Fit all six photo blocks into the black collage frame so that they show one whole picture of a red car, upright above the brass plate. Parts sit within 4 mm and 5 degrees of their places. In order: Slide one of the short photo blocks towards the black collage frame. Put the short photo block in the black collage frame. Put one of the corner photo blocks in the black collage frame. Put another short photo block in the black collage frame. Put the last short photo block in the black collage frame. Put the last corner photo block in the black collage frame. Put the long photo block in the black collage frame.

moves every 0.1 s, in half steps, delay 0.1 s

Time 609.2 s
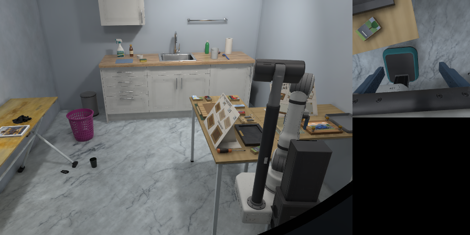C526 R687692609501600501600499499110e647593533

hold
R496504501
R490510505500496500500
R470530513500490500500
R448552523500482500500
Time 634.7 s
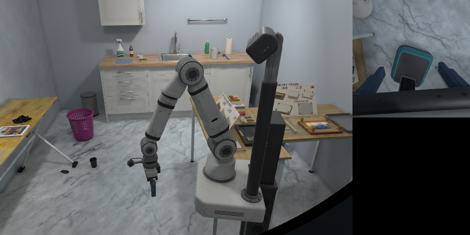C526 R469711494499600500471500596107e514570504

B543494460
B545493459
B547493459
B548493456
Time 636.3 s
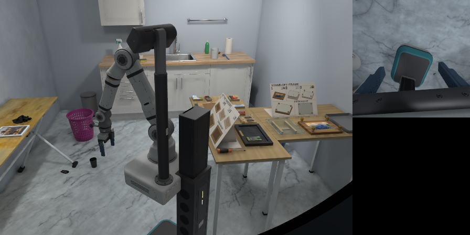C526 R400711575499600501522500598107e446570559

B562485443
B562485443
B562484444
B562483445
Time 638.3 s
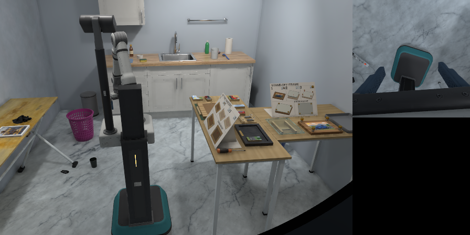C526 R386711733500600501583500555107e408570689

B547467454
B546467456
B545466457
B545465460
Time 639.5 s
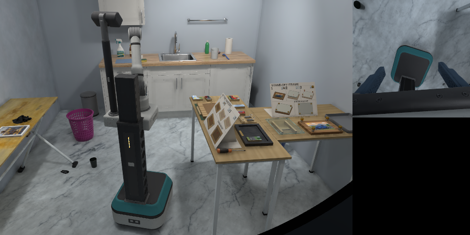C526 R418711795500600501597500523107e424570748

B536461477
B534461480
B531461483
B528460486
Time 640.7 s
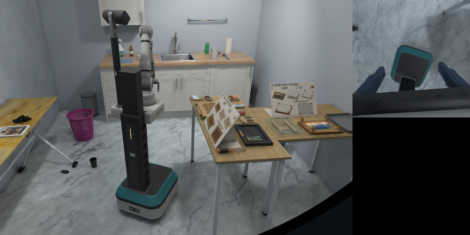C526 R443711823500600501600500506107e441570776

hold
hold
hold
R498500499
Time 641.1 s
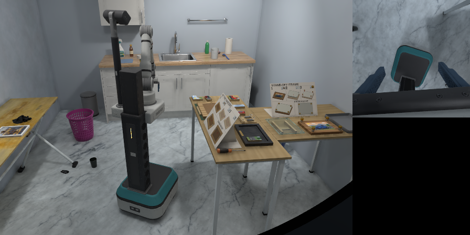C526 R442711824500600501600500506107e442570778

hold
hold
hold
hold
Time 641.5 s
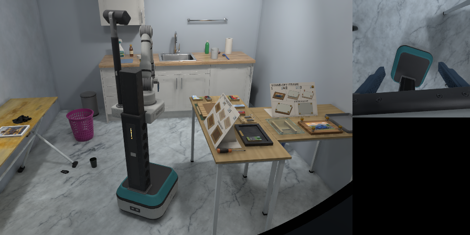C526 R442711824500600501600500507107e441570778

B500500500
B500500494
B501500479
B502500460
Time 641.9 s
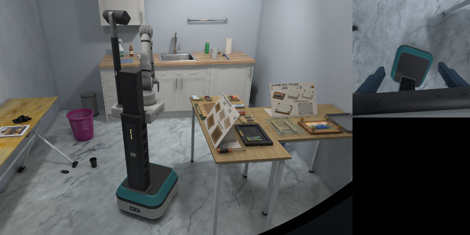C526 R442711823500600501600500506107e441570777

B502500437
R503500499 B501500419
R503500499 B501499411
B500499409
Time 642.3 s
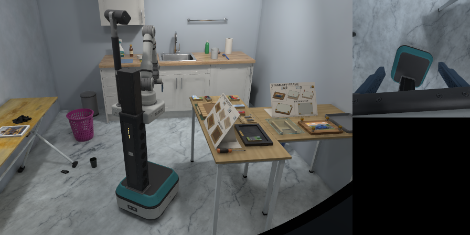C526 R456711822501600501600500492107e449570776

B500498415
B500497429
B500495450
B502495466
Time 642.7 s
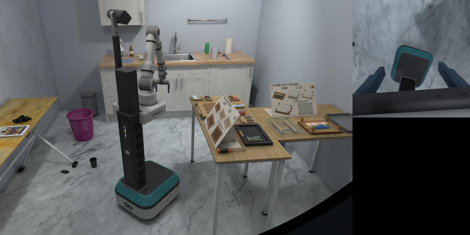C526 R470711818500600501598500478107e456570774

B506495470
B512494466
B519494459
B525494450
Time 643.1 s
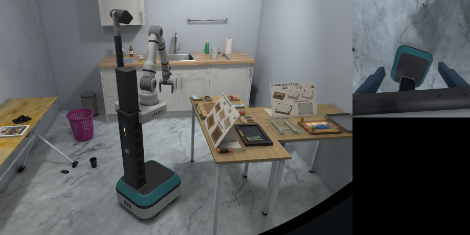C526 R479711818501600501596500471107e460570775

B530494444
B535494435
B539493427
B541493419
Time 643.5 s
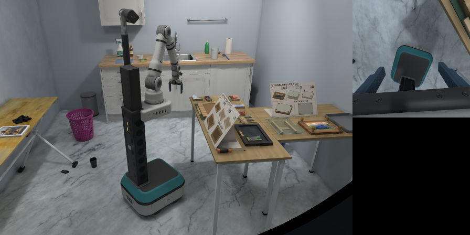C526 R503711818501600501590499456107e476570779

B541494413
B542492411
B543489414
B539489412
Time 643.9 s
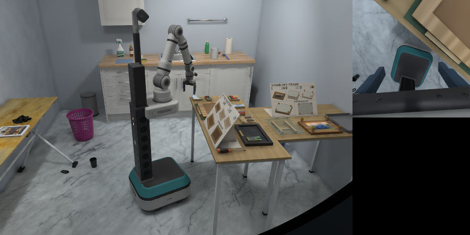C526 R540711813501600501576500435107e507570781

B535490416
B534485433
B530482442
R503500497 B523483445
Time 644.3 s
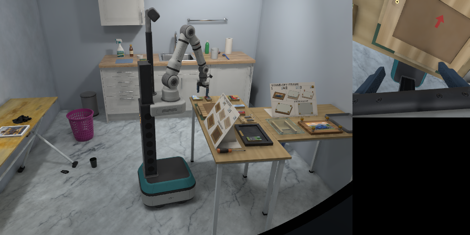C526 R567711802501600501560500420107e527570778

B519481460
B514477480
B508477491
R497500503
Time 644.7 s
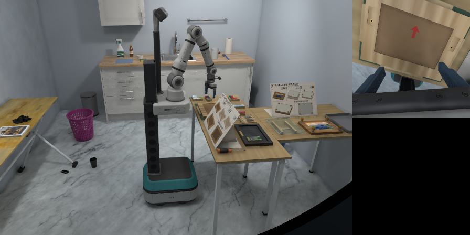C526 R578711795501600500552500414107e535570775

hold
R498500499
hold
hold
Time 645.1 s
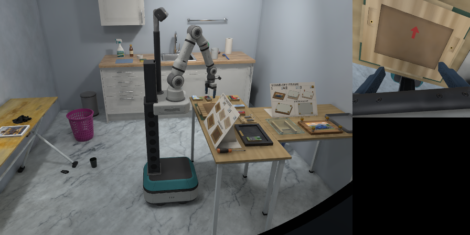C526 R577711796501600500552500414107e536570775

hold
hold
hold
R506502506500498500503 B500500500
R516506516500492500500
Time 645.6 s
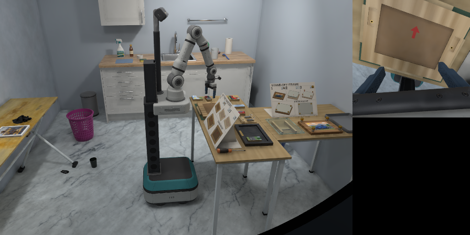C526 R577711796501600500552500414107e536570775

R539512540500482500500
R561518564500472500500
R578526583500464500500
R586532590500460500500
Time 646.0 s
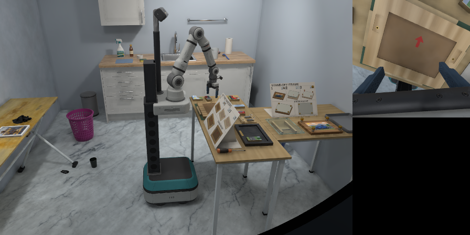C526 R584713803501600500561500421110e542574780

R590534591501458498500
R588536590501458498500
R590534591501458498500
R594534592500458500500
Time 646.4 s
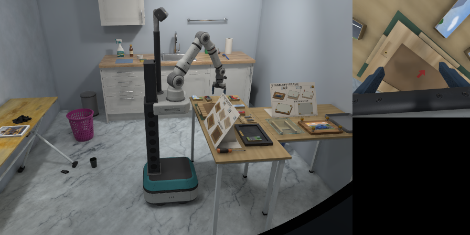C526 R603721824501600500583499445110e557589795

R597534595501458498500
R596534597501458498500
R595532595503456499500
R594530590503458499500
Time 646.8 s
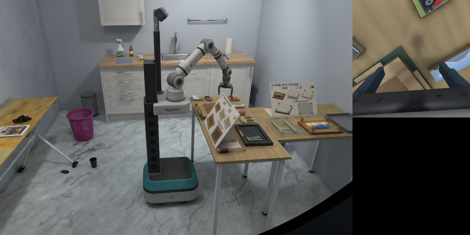C526 R620727841501600500595499468110e565602803

R595528588503458499500
R593526588501460498500
R577524574501468498500
R554522554501476498500
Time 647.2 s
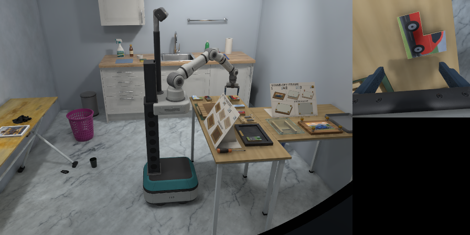C526 R638733860501600501600499497110e574624812

R528514528
R511508512501494498500
R503504503
hold
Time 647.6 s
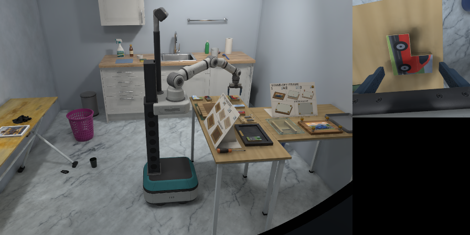C526 R645737867501600501600499508110e577638815

hold
hold
hold
R501510498
R499520497
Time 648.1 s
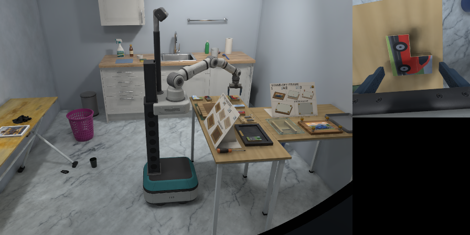C526 R645737867501600501600499509110e577638816

R501530498
R502532501502502501500
R502530501
R500524500
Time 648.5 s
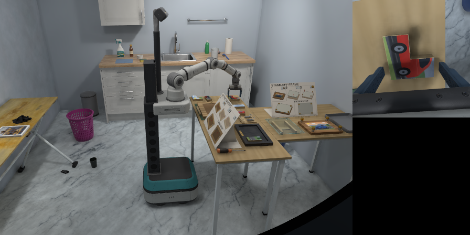C526 R645742867501600501600499508110e578642816

R499512502
R497506501
hold
R500502500
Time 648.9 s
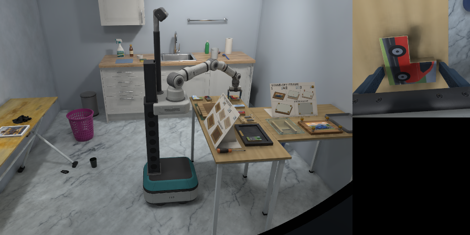C526 R645746867501600502600499508110e578644816

hold
R500500500500500500460
R498498499500500500460
R498498499500500500460
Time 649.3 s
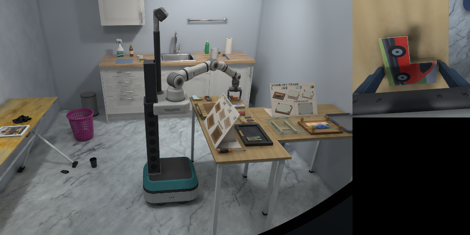C526 R645746867501600502600499508106e578645816

R500500500500500500460
R500500500500500500490
R500500500498500499490
R500500500498500499490
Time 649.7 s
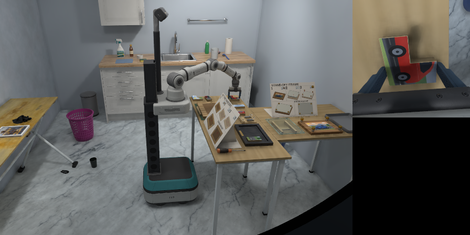C526 R645746867501600502600499508099e578645816

hold
R500500500500500500500
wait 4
R499490497
R499476497
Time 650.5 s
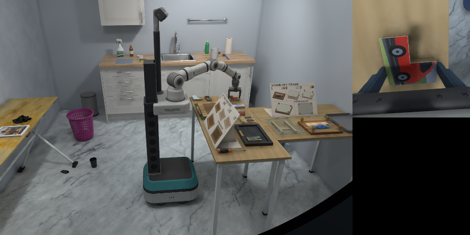C526 R645746867501600501600499508099e578645816

R503446499
R503424499
R502424488
R499442470
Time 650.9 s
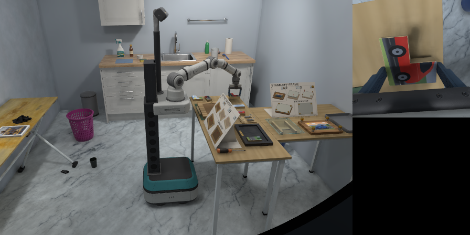C526 R646737867501600501600499508099e577639815

R498466436
R498486405
R497494381
R497494370
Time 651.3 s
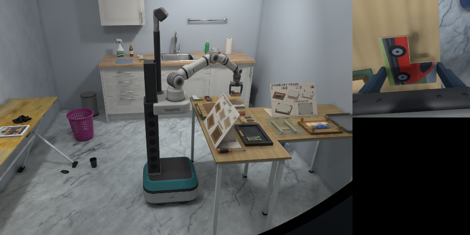C526 R645729856501600501600499508099e577625809

R495494370500498500500
R495496370
R495498370
R494498365
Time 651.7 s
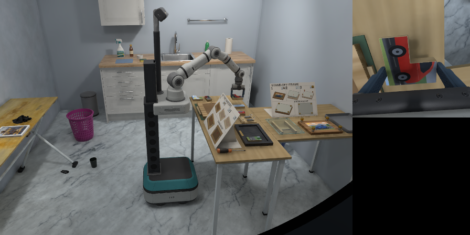C526 R645728826501600502600498509099e578611792

R494500367
R497500370
R499500371
R497498368497498501500
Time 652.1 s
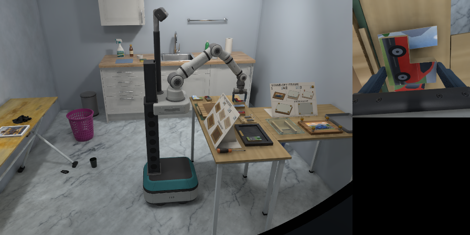C526 R644728800501600502600499509099e579605778

R497500370
R496504372
R495506374
R498504373
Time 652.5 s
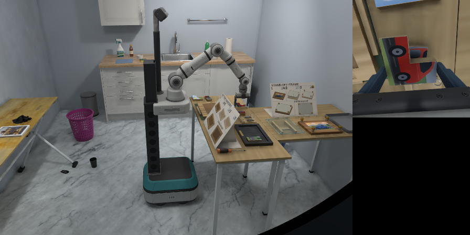C526 R643729777501600501600499510099e579603767

R501502372500500500500
R505500371
R506500369
R502502368
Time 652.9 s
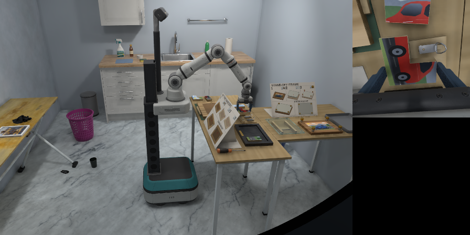C526 R644729751501600502600499510099e580603753

R500500367498498499500
R495498370
R494496374
R493494375
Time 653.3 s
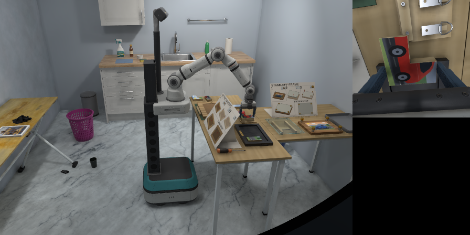C526 R644730724501600501599499511099e579605738

R495494374
R494494372
R492496371
R492498377500498500500
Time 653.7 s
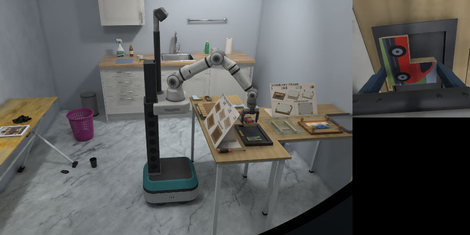C526 R643729699501600501599499511099e578609724

R496512398
R500524424
R501528458
R501522485
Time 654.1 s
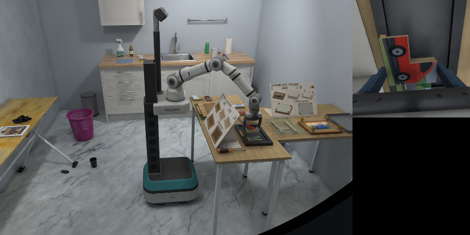C526 R642732676501600502599499512099e577619712

R501512498
hold
hold
hold
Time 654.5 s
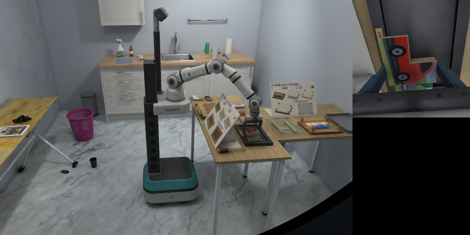C526 R642734675501600501599499512099e578620711

R499502502
R501506504500502500500
R501508504
R499510502
R501510498
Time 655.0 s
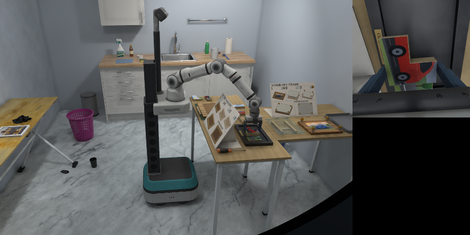C526 R642735676501600501599499511099e578620711

R501512498
R501512498
R500512500
R500510500
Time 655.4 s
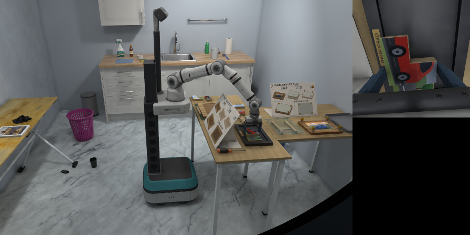C526 R642738676501600501599499511099e579622711

R500510500
R500512500
R500512500
R500512500
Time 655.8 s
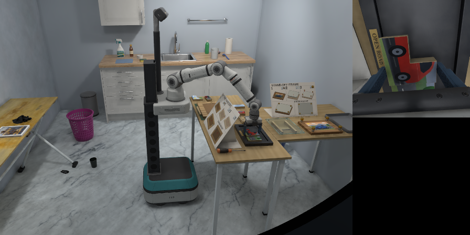C526 R643740676501600501599499511099e579624711

R500510500
hold
hold
R498500499500500500514
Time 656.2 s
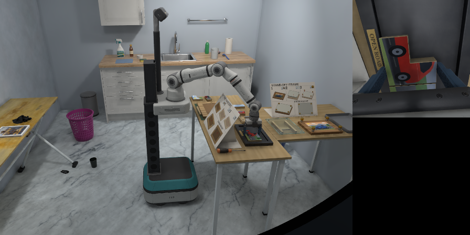C526 R643742676501600502599499511099e580625710

R498500499500500500508
hold
hold
R500500500
hold
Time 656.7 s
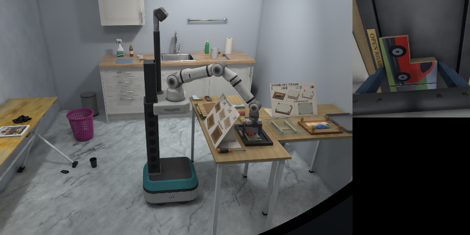C526 R642742676501600502599499511107e580625710

hold
R500488500
R500474500500500500460
R499456504500502500460
R497450514500506500460
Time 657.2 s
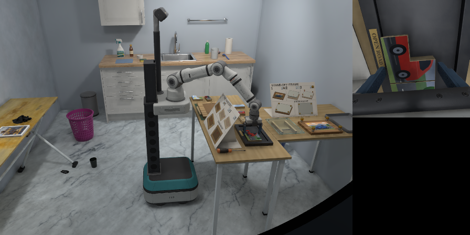C526 R643739676501600502599499511100e579624711

R495462540500518500466
R491482571500532500500
R492500601500546500500
R496506619500554500500
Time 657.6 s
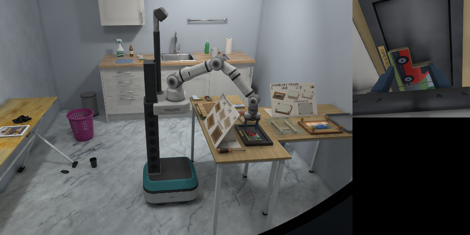C526 R642733685501600501600499495064e577616715

R495504629500558500500
R493500630500558500500
R491496630500560500500
R491496628502560501500
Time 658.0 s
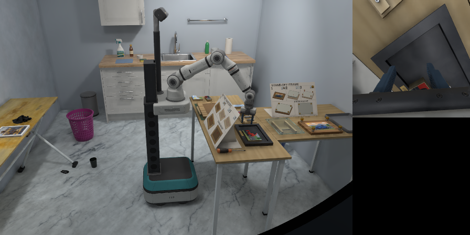C526 R641734711502600500590498456061e579608729

R495498629502560501500
R496500632502558501500
R498502634502558501500
R496500632502558501500
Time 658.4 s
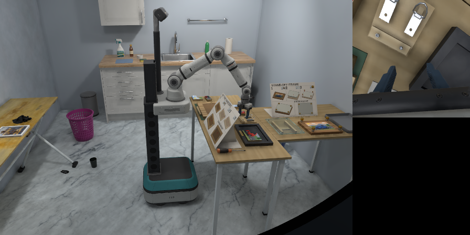C526 R640733737502600500565499424061e579603743

R496500627500560500500
R497500623500560500500
R498500621502558501500
R499502618502556501500
